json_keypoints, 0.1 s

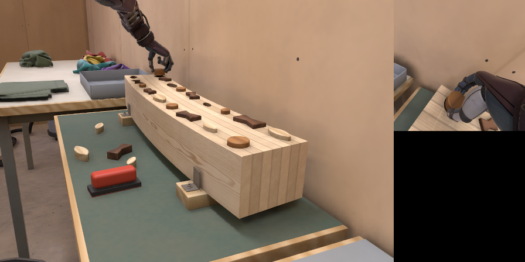R 656 -221 933, 14 14 -98, 69 -72 -1, 35, tips 13 15 105, 20 62 105, 5 63 105, -8 34 50, -18 34 45. Base. Camera -438 -1009 1126, 83 47 -31, 50 -87 1
{"arm": {"points": [639.4, -238.1, 1050.5, 636.7, -201.2, 933.0, 674.9, -241.0, 932.6], "thumb": [12.6, 14.6, 104.6], "index": [19.9, 61.9, 105.4], "middle": [5.0, 62.9, 105.3], "ring": [-8.0, 34.2, 49.8], "little": [-17.9, 33.6, 45.2]}, "base": [0.0, 0.0, 0.000]}

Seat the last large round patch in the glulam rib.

{"arm": {"points": [629.9, -248.2, 1047.4, 641.8, -206.8, 933.7, 669.4, -235.4, 933.1], "thumb": [13.6, 21.6, 103.6], "index": [19.6, 58.7, 105.1], "middle": [5.0, 60.1, 104.2], "ring": [-8.0, 35.2, 48.8], "little": [-17.5, 33.7, 45.1]}, "base": [-0.1, -0.1, 0.000]}
